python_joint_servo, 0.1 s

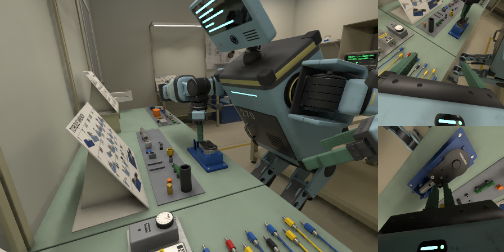R joints 118 21 -82 127 -89 98 -46, 347 -46 92, 0 -1 -100, 48 88 -1, 13. L joints 135 127 -88 128 140 -78 -64, 274 405 195, 34 -75 -58, -91 -41 0, 110. Torso joints 329. Base. Camera 631 651 368, -31 -91 -28, -94 34 -6
right.servo_j([2.060, 0.373, -1.423, 2.213, -1.556, 1.719, -0.801])
right.gripper.move(0.013)
left.servo_j([2.351, 2.213, -1.538, 2.232, 2.450, -1.366, -1.115])
left.gripper.move(0.110)
torso.move(0.329)
base.move(0.000, 0.000, 0.000)

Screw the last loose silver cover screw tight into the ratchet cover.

right.servo_j([2.053, 0.370, -1.416, 2.211, -1.557, 1.724, -1.142])
left.servo_j([2.351, 2.213, -1.537, 2.232, 2.451, -1.367, -1.114])
